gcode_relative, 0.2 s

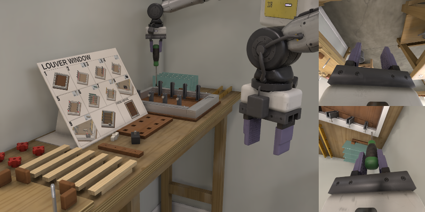R 368 -698 230, 0 0 -100, 99 -12 0, 29. L 266 400 200, 0 1 -100, -57 82 0, 52. Base. Camera 527 1003 453, -10 -95 -28, -99 10 0

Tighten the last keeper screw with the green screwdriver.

T1 G91 G1 X-0.1 Y-0.5 Z0.5 A0.2 B0.0 C-3.4 S19.5
